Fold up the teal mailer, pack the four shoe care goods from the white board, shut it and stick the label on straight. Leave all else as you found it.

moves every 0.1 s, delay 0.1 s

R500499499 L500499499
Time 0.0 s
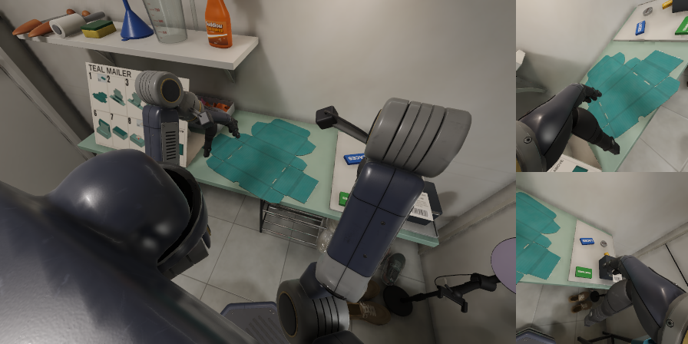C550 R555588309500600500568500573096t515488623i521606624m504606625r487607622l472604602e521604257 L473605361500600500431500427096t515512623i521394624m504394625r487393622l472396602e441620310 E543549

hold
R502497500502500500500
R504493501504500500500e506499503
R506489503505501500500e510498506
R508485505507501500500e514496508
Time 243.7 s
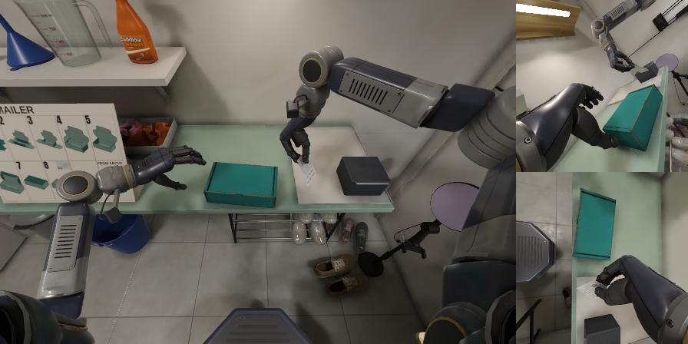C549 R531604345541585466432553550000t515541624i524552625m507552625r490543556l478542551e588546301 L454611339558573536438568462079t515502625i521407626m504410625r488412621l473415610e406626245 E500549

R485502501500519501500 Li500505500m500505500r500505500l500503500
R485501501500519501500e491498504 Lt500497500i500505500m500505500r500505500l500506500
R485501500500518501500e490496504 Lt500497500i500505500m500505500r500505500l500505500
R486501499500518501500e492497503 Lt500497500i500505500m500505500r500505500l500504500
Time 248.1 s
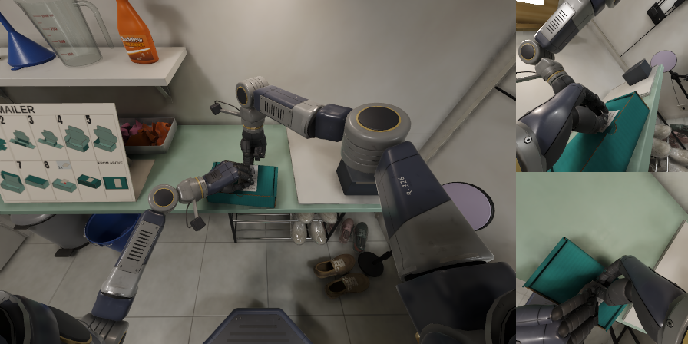C549 R492624355495574433506567574000t515540624i524551625m506551624r490543556l478542551e549559314 L492626342558573536438568462000t516455622i521443626m504444625r487444621l472442609e420633248 E500549

Rt500498500i500502500m500502500 Lt499516504
Rt500497500i500503500m500504500 Lt499517504
Rt500496499i500504500m500505500 Lt498519504
Rt501494500i500507500m500509501r500499502l500499501 Lt498520504r500498501
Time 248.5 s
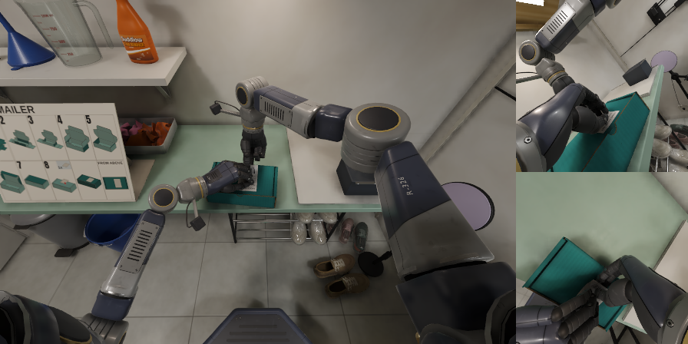C549 R492624355495574433506567574000t515538624i524553625m506550623r490543556l478542551e549559314 L492626342558573536438569462000t516456622i521443626m504444625r488445621l472442609e420633249 E500549

Rt501494500m500512502r500497503l501497503 Lt498521504
Rt501493501m500514504r500498506l500499504 Lt499522505
Rt501492501i500504501m500515504r500499504l500499503 Lt499522505r500496502
Rt502491502m500517505r500500503l500501504 Lt499523505
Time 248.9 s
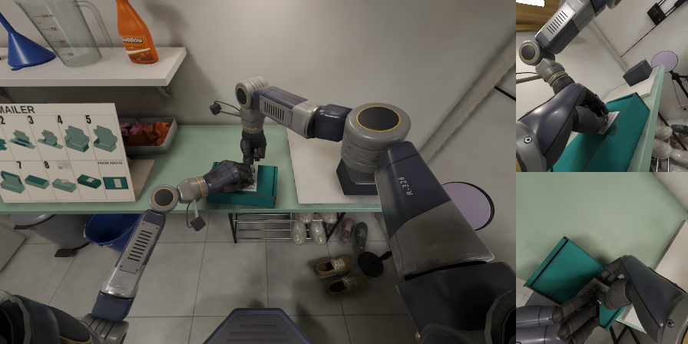C549 R492624355495574433505567574003t514537623i523558624m506552622r490540560l478540554e549559314 L492625342558572537438569462000t515457623i521444626m504444625r488446621l472442609e420633249 E500549

Rt502491502i501504501m501518505r500500502l501499504 Lt499524504r499495502
Rt503490503i501504502m501519506r500500502l501499504 Lt499525504
R501501501m501520507r500500502 Lt499526504r499495502
R501500500t503489503i501504502m501521507r500500502 Lt500526504
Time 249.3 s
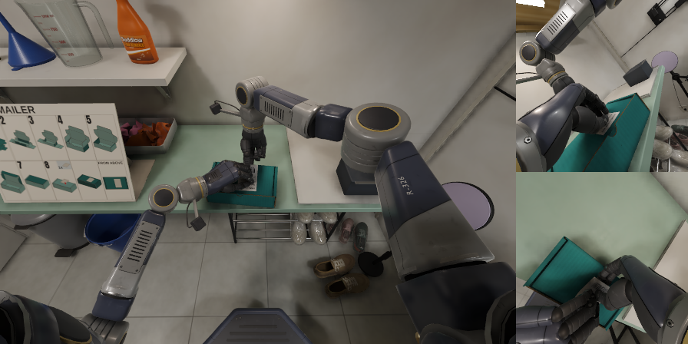C549 R492624355495574433506567574005t514536623i524559625m506554622r490540563l479539558e548559314 L492625342558572537438569462000t515458623i521444626m504444625r488445621l472442609e420633249 E500549

R501499502501500500500m501521506r500500502 Lt500527504r499494502
R501500507504500499500t504489502i500503500m501521505r500500502 Lt500528504
R502499512507501499500t504489502
R502498514508501500500t504491502i500500499 Lt500528503r499496501
